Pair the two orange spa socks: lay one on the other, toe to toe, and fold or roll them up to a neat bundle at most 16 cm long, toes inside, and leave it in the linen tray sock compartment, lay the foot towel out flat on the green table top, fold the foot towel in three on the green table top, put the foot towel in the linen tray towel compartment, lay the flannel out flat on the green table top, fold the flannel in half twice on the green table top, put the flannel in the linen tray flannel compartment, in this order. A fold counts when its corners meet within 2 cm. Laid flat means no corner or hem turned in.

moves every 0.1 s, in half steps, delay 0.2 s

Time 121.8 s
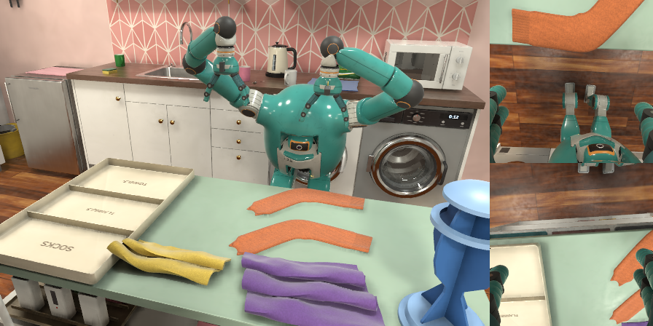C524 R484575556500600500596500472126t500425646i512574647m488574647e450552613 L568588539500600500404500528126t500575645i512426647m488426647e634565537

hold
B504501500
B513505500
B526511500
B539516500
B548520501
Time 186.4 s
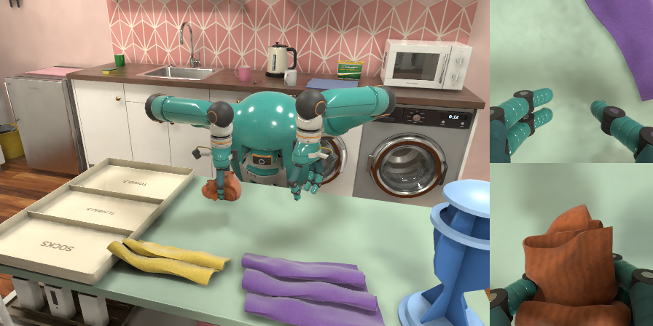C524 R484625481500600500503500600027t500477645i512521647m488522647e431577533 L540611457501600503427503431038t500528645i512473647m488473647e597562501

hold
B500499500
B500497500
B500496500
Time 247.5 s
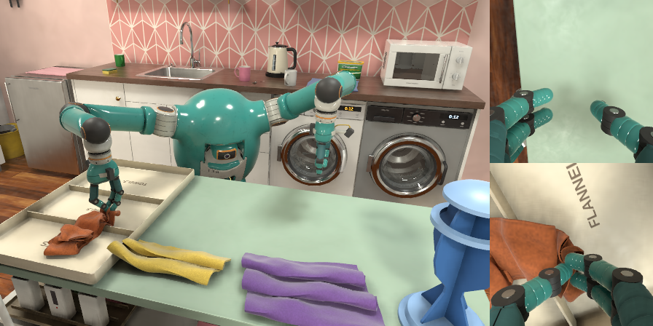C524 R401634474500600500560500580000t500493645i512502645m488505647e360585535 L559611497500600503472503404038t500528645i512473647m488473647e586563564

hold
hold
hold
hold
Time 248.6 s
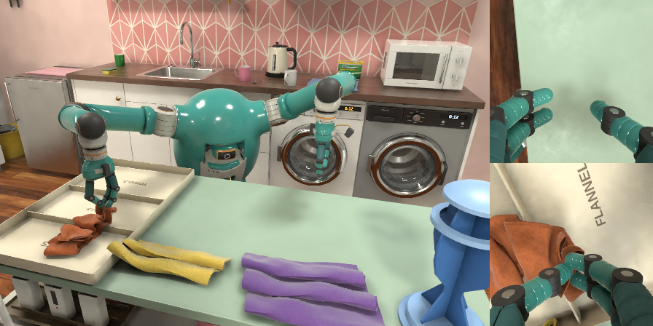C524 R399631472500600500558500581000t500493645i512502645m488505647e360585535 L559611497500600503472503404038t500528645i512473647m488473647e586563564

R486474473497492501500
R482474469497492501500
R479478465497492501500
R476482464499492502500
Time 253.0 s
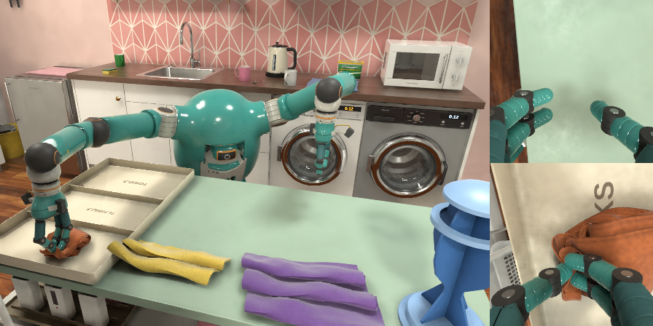C524 R381640433497599489531512594000t500493645i512502645m488505647e383592514 L559611497500600503472503404038t500528645i512473647m488473647e586563564

R497502492493500501500t500487501i500516502m500513500
R497502492493500501500t500492501m500509500
R495502491495500502500i500507501m500503501
R496502489495500502500t500500501
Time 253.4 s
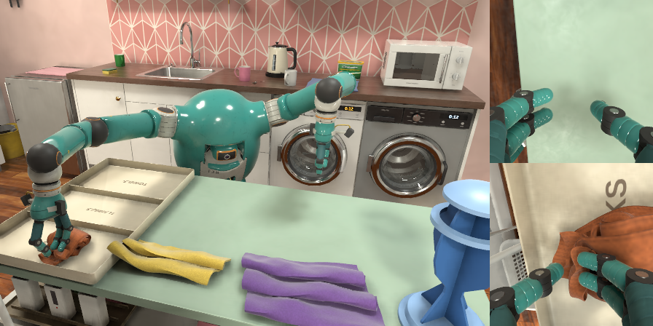C524 R380640431495598483531517594017t500482645i512516646m488516646e381592515 L559611497500600503472503404038t500528645i512473647m488473647e586563564

R497496492t500501500m500499500
R498486495
R500474496
R499466497502500501500i500498500
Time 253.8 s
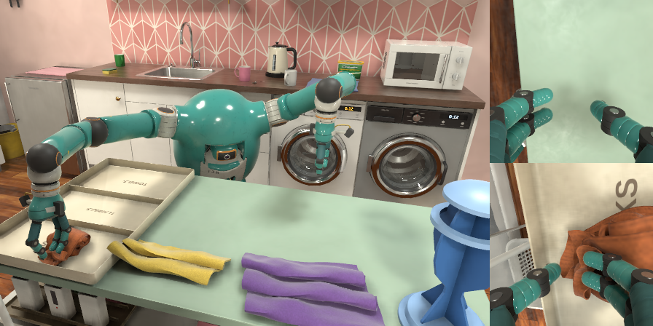C524 R379639429494598480530520593021t500481646i512520647m488518647e381592515 L559611497500600503472503404038t500528645i512473647m488473647e586563564

R498460504503500499500i500497500
R502456510503500499500t500496500i500501499m500504500
R503456517503500499500
R502456523503500499500t500496500i500503500m500504500
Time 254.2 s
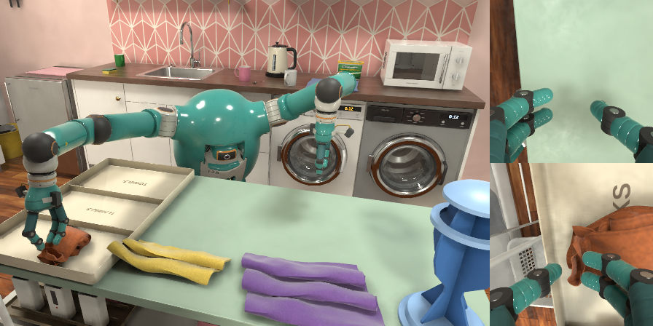C524 R379632430495598482531519593020t500481645i512519647m488517646e385589514 L559611496500600503472503404038t500528645i512473647m488473647e586563564

R502460528503500499500t500493500i500507500m500508500
R505464531504500500500t500496500i500504500m500505500
R505470536t500490500i500511500m500511500
R505472536503500499500t500496500i500504500m500504500
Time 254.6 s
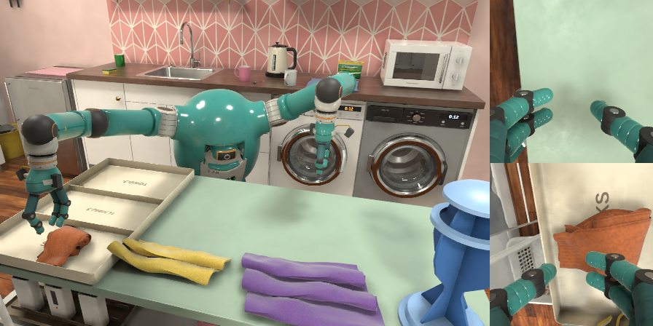C524 R380623435495599483531517594033t500475645i512524646m488524646e382585516 L559611497500600503472503404038t500528645i512473647m488473647e586563564

R505476536t500489500i500511500m500510500
R507482535503500499500t500496500i500504500m500504500
R506488529503500499500t500491500i500509500m500509500
R504494520
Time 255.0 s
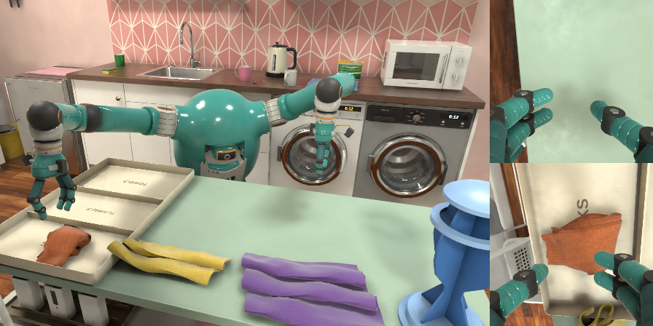C524 R381617443495599485531516594050t500465646i512533646m488533646e375583521 L559611497500600503472503404038t500528645i512473647m488473647e586563564

R502498510503500499500
hold
hold
hold
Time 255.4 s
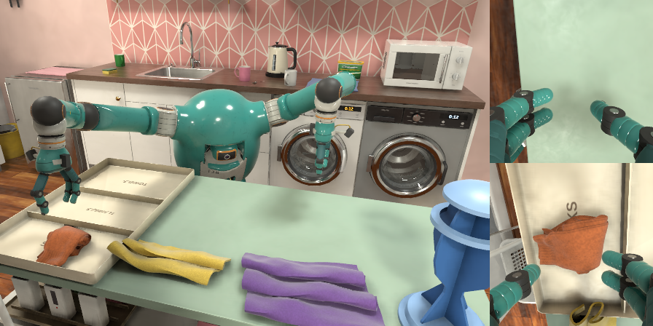C524 R381616446496599487531514594063t500459645i512539646m488539646e372582524 L559611497500600503472503404038t500528645i512473647m488473647e586563564

R498506504497500501500t500496500i500504500m500504500
R495516506495498502500
R489528508492498503500t500488500i500512500m500512500
R487536509489498504500t500497500i500504500m500504500
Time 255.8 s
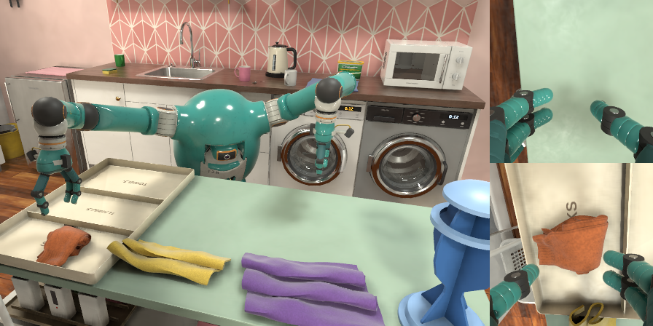C524 R381617447495599485530515594068t500457645i512541646m488542646e371582524 L559611496500600503472503404038t500528645i512473647m488473647e586563564

R489542508488496503500t500491500i500509500m500509500
R495542506488496503500t500486500i500515500m500515500
R498542504t500486500i500515500m500515500
R497542501t500489500
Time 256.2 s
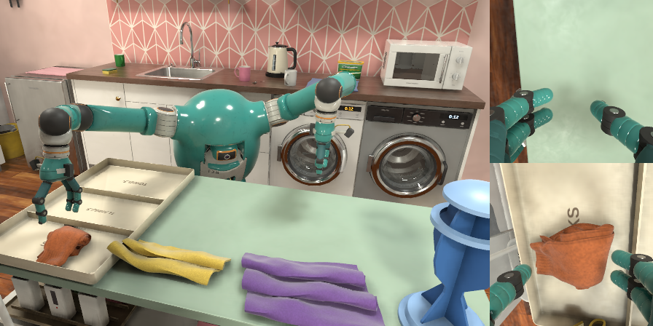C524 R379625448493597477528524593086t500448646i512551647m488551647e364585531 L559611497500600503472503404038t500528645i512473647m488473647e586563564

R498542499
R496540498t500498500
R497532496t500501500
R498522495
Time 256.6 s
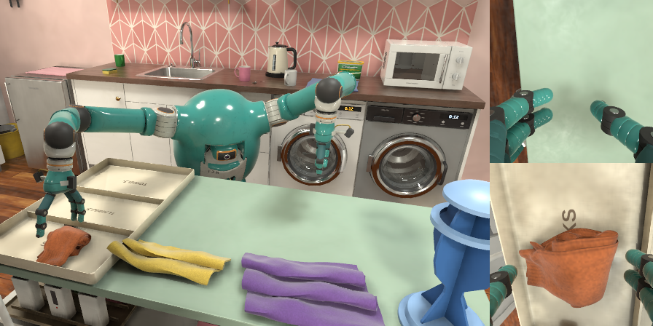C524 R379634448493597476527526593112t500434646i512563647m488563647e361587533 L559611496500600503472503404038t500528645i512473647m488473647e586563564

R499510493e504496497
R496504489
R494500481
R492502476
